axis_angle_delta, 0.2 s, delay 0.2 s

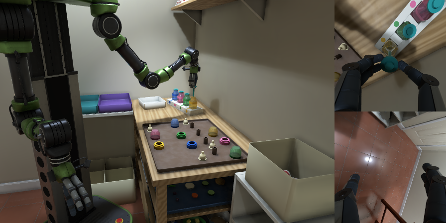R 471 -319 856, 66 -17 -73, 71 -18 68, 126, tips 0 -75 146, 12 74 147, -12 74 147. L 302 790 1006, 0 0 -100, -12 99 0, 30, tips 0 24 145, 12 -22 146, -12 -24 146. Base. Camera 994 -642 1350, -51 80 -32, 84 54 0

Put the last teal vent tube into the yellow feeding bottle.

right position: 0.0 0.0 0.0; index: 0.0 0.0 0.0; middle: 0.0 0.0 0.0
left position: 0.1 0.1 -1.2; rotation: -0.30 -0.95 0.00 0.6; gripper: 1.5; thumb: 0.0 -0.9 -0.3; index: 0.0 0.6 -0.2; middle: 0.0 0.9 -0.3
base: 0.0 0.0 0.0
